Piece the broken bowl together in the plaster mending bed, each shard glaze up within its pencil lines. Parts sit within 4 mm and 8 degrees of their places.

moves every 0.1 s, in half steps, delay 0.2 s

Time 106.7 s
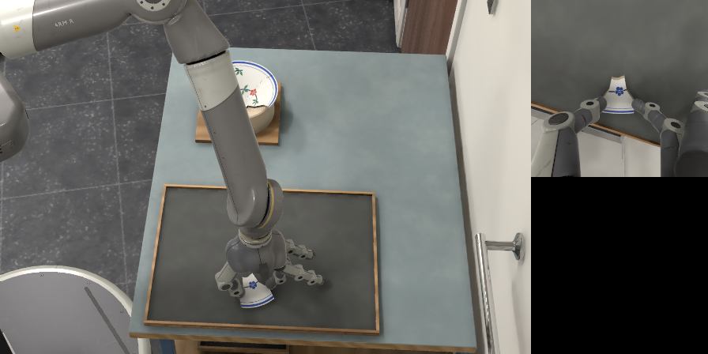C553 R499885468500600499595501530042t500466676i530623658m500531678r470622659e459742521

R500482498r500502498
R500486498
hold
hold
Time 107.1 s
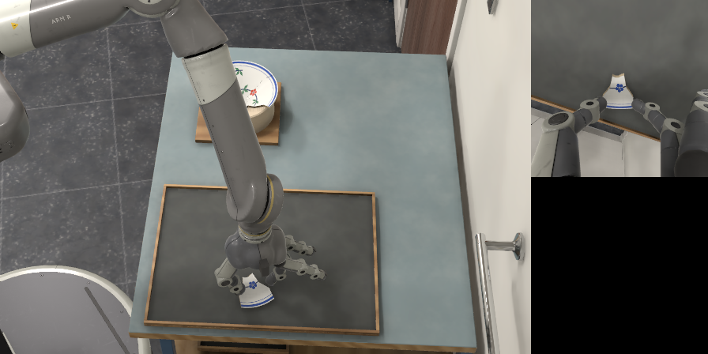C553 R499881468500600499595501530042t500466676i530623659m500532678r470625657e458739522

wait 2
R500500502
R498498504
hold
R498498502
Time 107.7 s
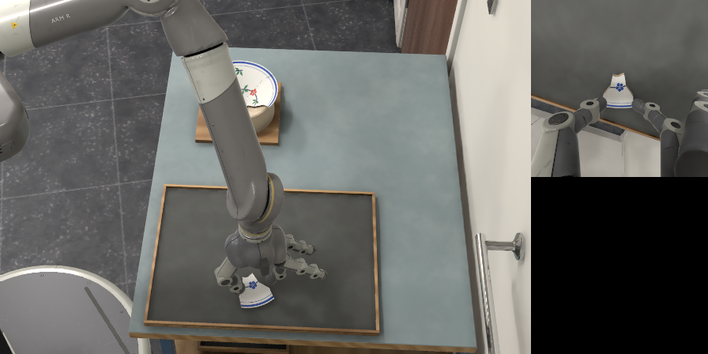C553 R499881468500600499595501530042t500466676i530623659m500532678r470625657e458738522

hold
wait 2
R498502498
R498504498
R500506500
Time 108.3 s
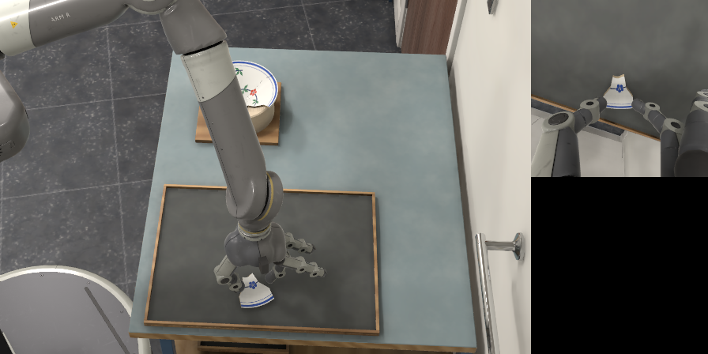C553 R499880468500600499595501530042t500466676i530623659m500532678r470625657e458738522

R500510502e503512506
R500512500
R500510500
R500508500
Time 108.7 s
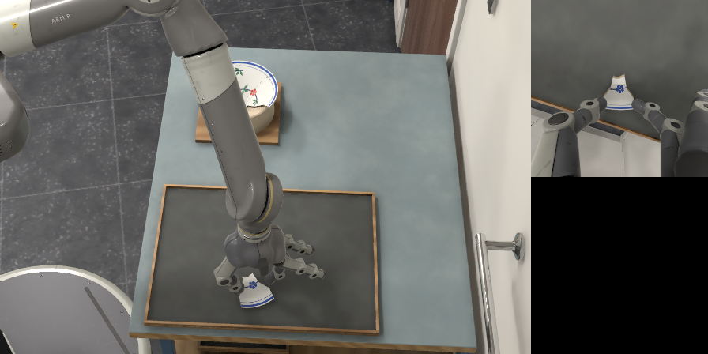C553 R498882468499600499595501530042t500466676i530623659m500532678r470625657e458740522

R500510498
R500508498
R500506498
R500504498
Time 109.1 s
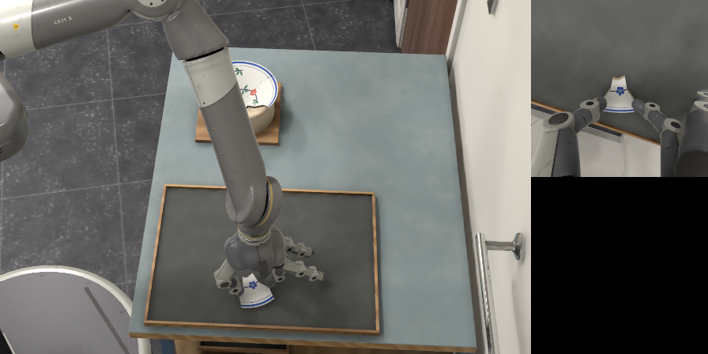C553 R499885468499600499595501530042t500466676i530623659m500532678r470625657e459742522

R500506500
R500506500
R498504500
R500500500
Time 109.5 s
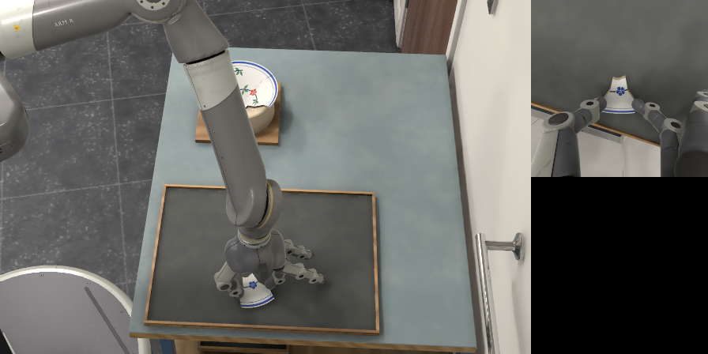C553 R499886468499600499595501530042t500466676i530623659m500532678r470625657e459743521

R500500500
hold
hold
hold
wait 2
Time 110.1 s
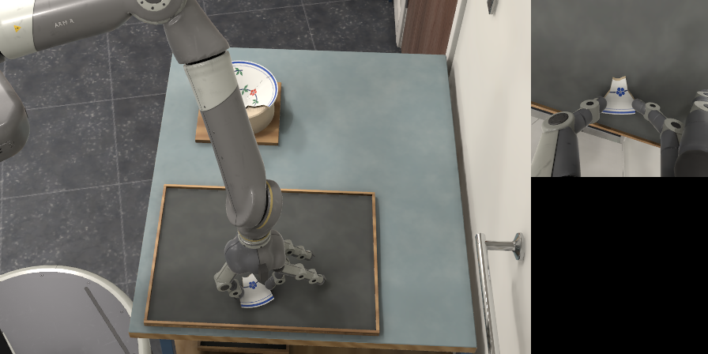C553 R499886468500600499595501530042t500466676i530623659m500532678r470625657e459743521

R500498500
R500496502t500499500
R502498502
R502502502
R500504502
R500506500
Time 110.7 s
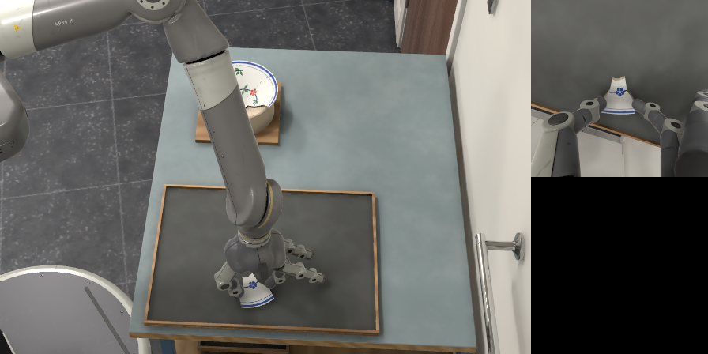C553 R499885468500600499595501530043t500466676i530623659m500532678r470625657e459743522

R500506500
R500498500t500501500
hold
hold
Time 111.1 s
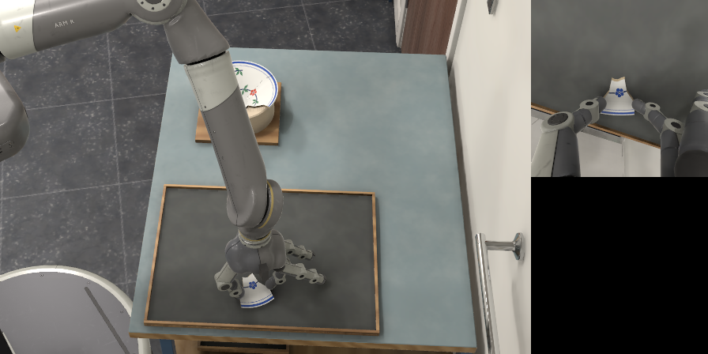C553 R499886468500600499595501530043t500466676i530623659m500532678r470625657e459743522

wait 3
R500502500t500504500i500502498m500496500
R498504500m500495500
Rt500505500m500495500
Rt500499500m500494500
Rt500499500
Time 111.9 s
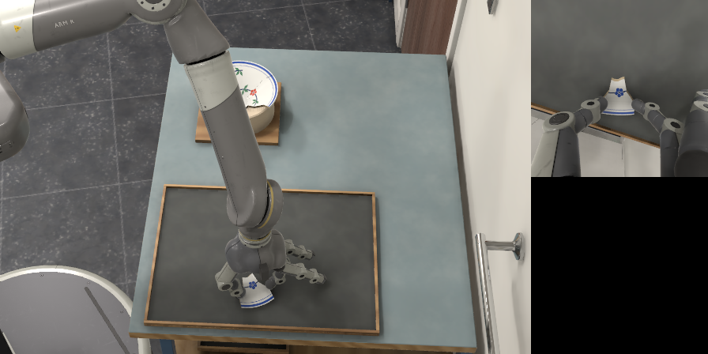C553 R499886468500600499595501530039t500469676i530622659m500531678r470625657e459743521

Rt500501500m500498499
Rt500505499i500501499m500493498r500497502
R498504500t500509498i500497502m500487496r500493506
R500502500t500511497i500493506m500484495r500493506
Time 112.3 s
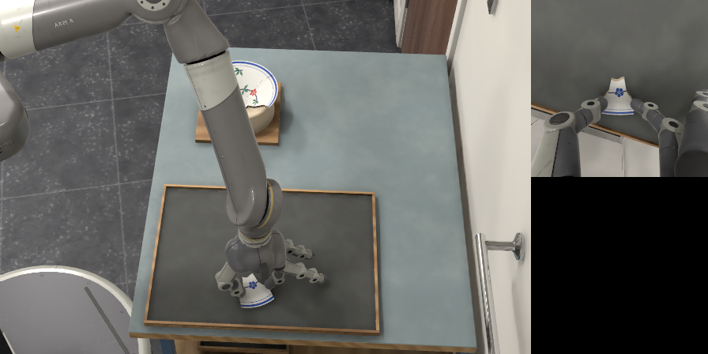C553 R499886468500600499595501530038t500468676i530622659m500529678r470625657e459743521

R500498500i500492506r500492506
R498492500i500494504r500492506
R498484498i500495503r500492506
R500480498i500493504r500492505
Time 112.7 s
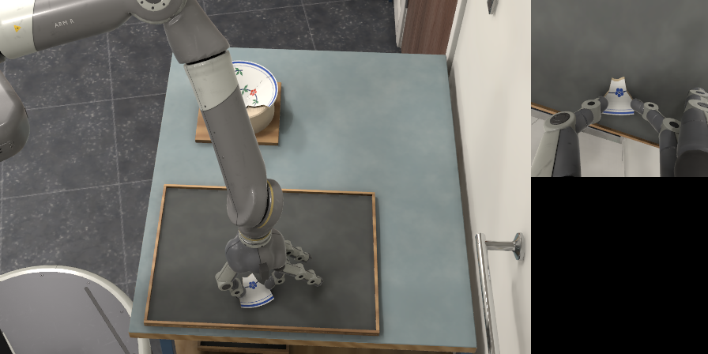C553 R499885468500600499595501530038t500468676i530612667m500529678r470615665e459742522

R500480500i500492505r500492505
R500486502i500492505r500492505
R502490502i500493504r500492505
Rr500492504
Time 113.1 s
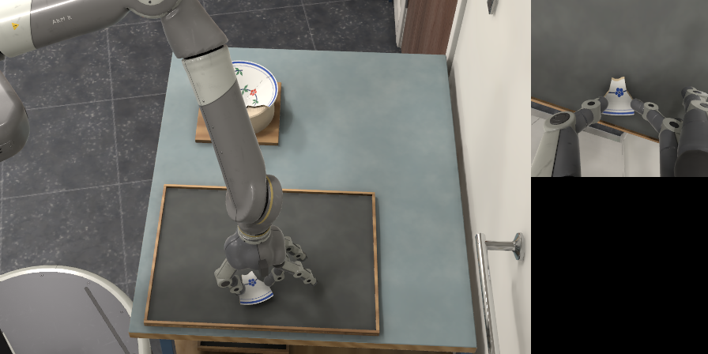C553 R499881468500600499595501530038t500468676i530604672m500529678r470605671e458739522

hold
hold
R499492506i500498501r500497501
R498482516
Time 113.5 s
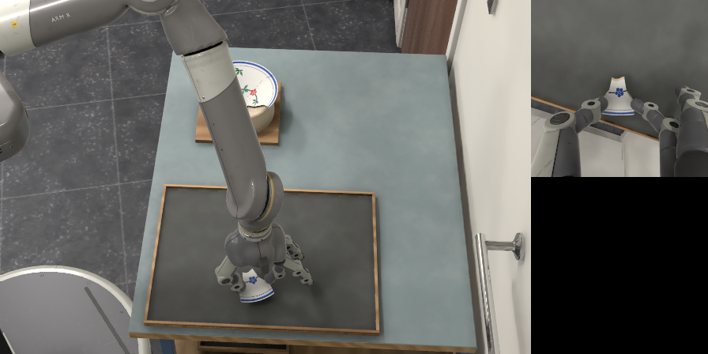C553 R499881468500600499595501530038t500468676i530600675m500529678r470597675e458739522

R497470545496498498500
R496462573492496497500
R498458595488496497500e453470604
R497458605483494496500e442478617
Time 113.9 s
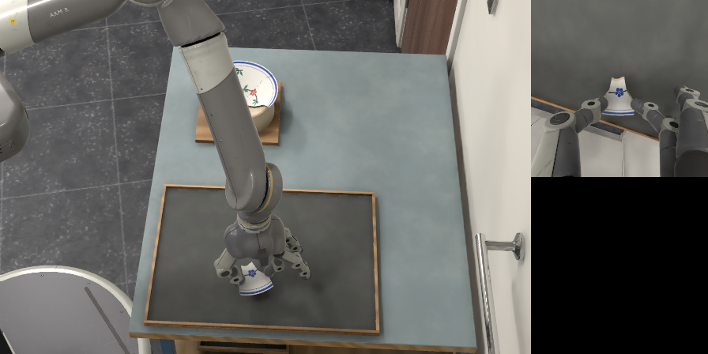C553 R499875478501600496595500532038t500468676i530598675m500529678r470595676e454732531

R496460611483494496500e432480618
R496460609485494496500e426488613
R498460609485494494500
R500458613485494494500
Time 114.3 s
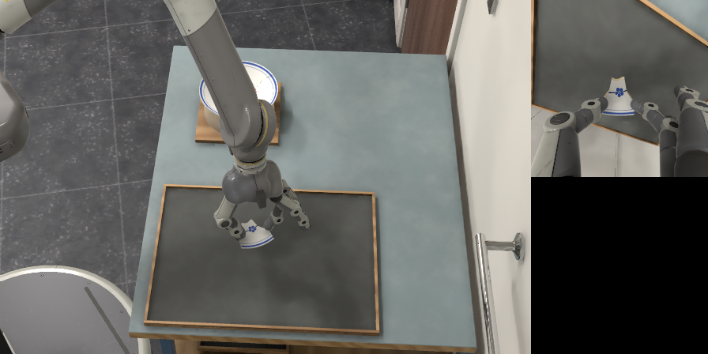C553 R498865501505599485593501536038t500468676i530598675m500529678r470595676e439728556

R501464617485492496500
R499476617483492496500e407534593
R498492615483494494500e411550586
R496502613485494492500e415556574
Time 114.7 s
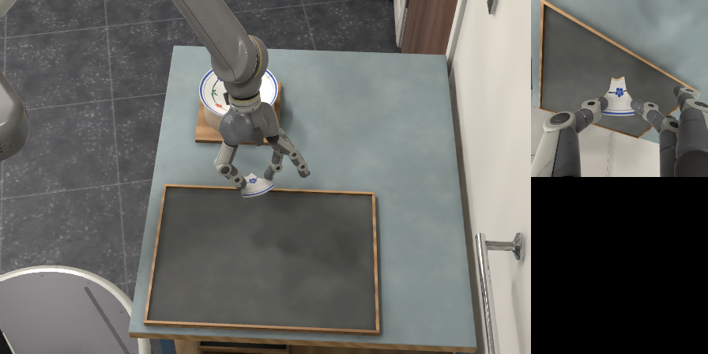C553 R498858523510596475592500540038t500468676i530598675m500529678r470595676e419730578

R496502613485492492500e420562563
R497502617485492494500e419566555
R497500619485492494500e428566544
R496502615485494492500e441562533
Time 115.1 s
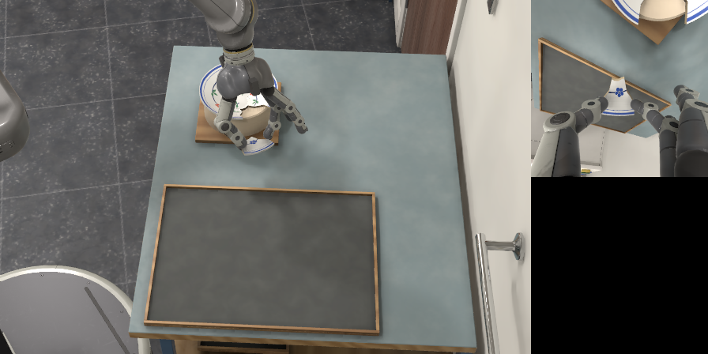C553 R498857549517592465590500544038t500468676i530598675m500529678r470595676e401744592

R497512599487494491500e454560523
R494522577491494495500e471556515
R497532547e489544507
R498536522e500530502
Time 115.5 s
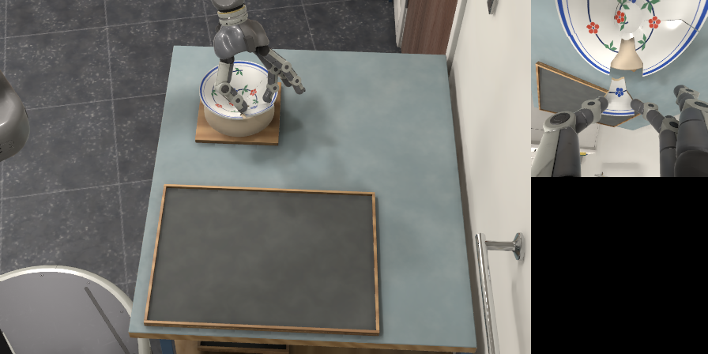C553 R497859572524586456587500549038t500468676i530598675m500529678r470595676e390757598

R501528508500500500500e502520500
R502516502e506510499
Re502500498
hold
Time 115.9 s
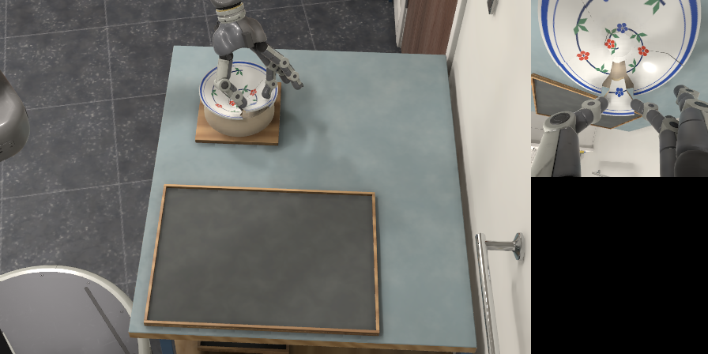C553 R497865577525586455587500549038t500468676i530598675m500529678r470595676e391762598

hold
R500496500
hold
R500502496502500500500
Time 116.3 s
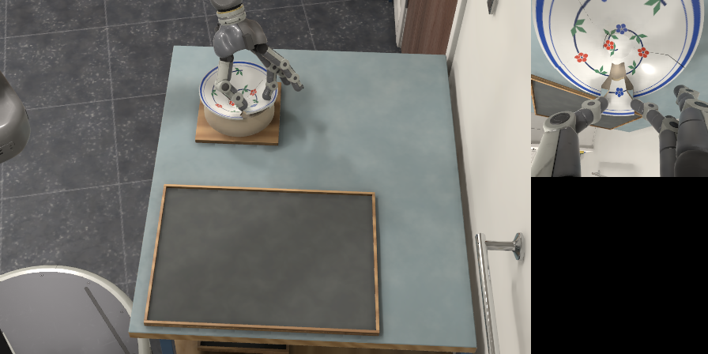C553 R497866577525586455587500549038t500468676i530598675m500529678r470595676e391762598

R501504494506500501500
R501504494508500503500
R501506492507500505500
R501510494504500504500
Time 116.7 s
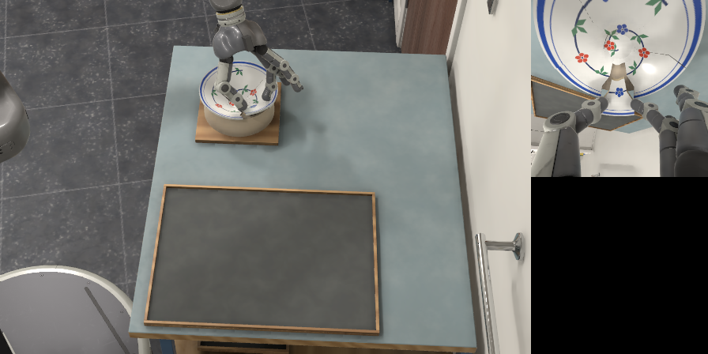C553 R497866576524588458587499549038t500468676i530598675m500529678r470595676e392760598

R502508498
R500508500
R498508500
R500508500
